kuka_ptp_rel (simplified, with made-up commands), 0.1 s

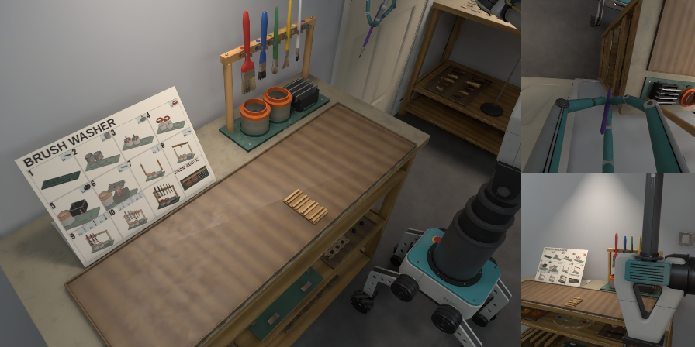R joints 97 41 -64 62 -88 105 136, 675 -224 215, 5 28 -96, 39 88 27, 5, tips 0 -9 198, 7 4 197, -7 4 198. Torso joints 268. Base. Camera -10 1077 851, 48 -50 -72, -71 -71 2

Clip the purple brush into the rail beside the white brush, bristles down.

PTP_REL {A1 -0.50, A2 -0.45, A3 -0.26, A4 -0.90, A5 -0.14, A6 -0.25, A7 -0.50}
GRIP(0.0)
SET_torso({t1 10.1})
